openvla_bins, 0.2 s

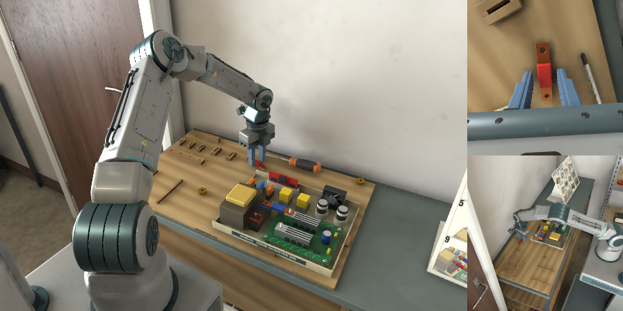R 75 14 1146, 2 82 57, 78 -38 51, 32. Base. Camera 702, -2 -82 -57

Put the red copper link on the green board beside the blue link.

128 131 129 128 128 128 74 128 128 128
